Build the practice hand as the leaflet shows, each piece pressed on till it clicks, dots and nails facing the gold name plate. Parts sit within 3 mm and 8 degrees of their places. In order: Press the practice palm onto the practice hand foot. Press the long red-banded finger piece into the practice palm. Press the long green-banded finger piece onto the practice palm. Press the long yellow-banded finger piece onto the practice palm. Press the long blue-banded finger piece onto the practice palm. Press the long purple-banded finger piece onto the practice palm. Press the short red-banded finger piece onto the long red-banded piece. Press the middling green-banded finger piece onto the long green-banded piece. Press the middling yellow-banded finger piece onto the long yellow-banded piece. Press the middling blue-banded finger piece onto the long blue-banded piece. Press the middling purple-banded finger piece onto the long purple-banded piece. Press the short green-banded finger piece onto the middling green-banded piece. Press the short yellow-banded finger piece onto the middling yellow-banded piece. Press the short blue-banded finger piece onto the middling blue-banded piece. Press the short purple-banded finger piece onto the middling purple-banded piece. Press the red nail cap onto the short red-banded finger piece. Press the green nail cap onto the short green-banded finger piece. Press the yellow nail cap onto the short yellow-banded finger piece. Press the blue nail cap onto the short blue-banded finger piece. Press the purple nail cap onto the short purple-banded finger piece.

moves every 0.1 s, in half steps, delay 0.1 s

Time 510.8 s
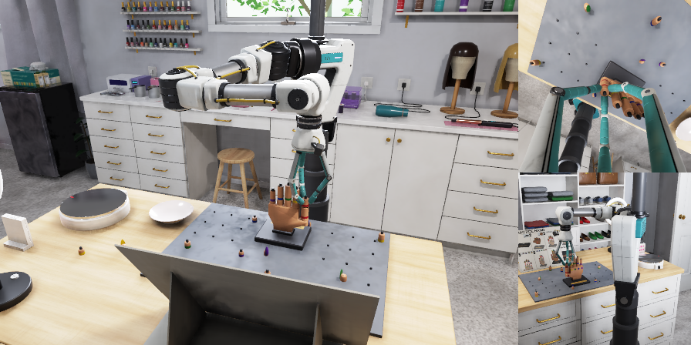C524 R529619480500600499406500533014t500487698i511507699m488506699e446550510

R498508504
R497510505i478487490
R497510505
hold
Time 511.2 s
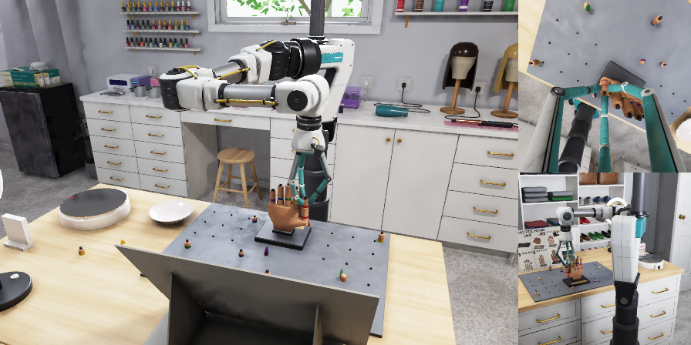C524 R529620480500600499406500533013t500487698i511507698m489506699e445550510

hold
R501502503t500513496i483490493m517490493
R502498501t500504499i494497498m506497498
Rt500499500i501500500m499500500
Rt500499500i501501500m499501500
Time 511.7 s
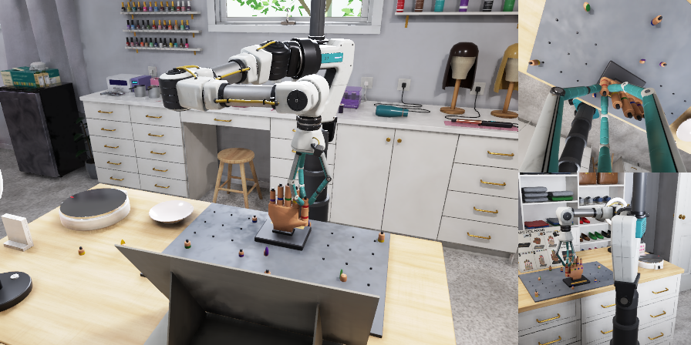C524 R529620480500600499406500533015t500486699i512507699m488507699e446550510

R501496503t500498500i501501500m499501500
R501492503t500498500i502501500m499501500
R501476503t500496500i503502500m497502500
R502456501t500498500i503501500
R499434488t500498500i502501500
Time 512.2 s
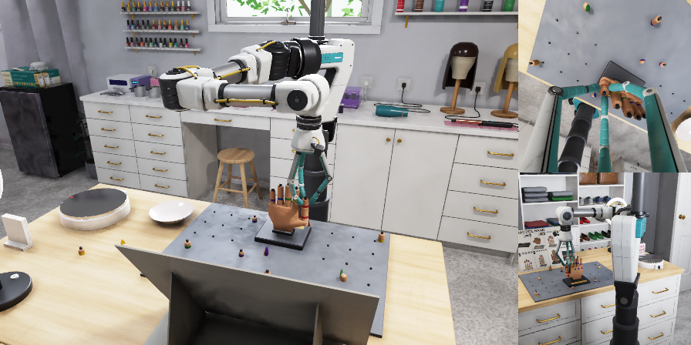C524 R528619480500600499406500533021t500483699i514509699m486508699e446550510

R494420471t500499500i502501500m498501500
R484432437t500498500
R475454408t500497501i502501501m498501501
R469490388i502501501
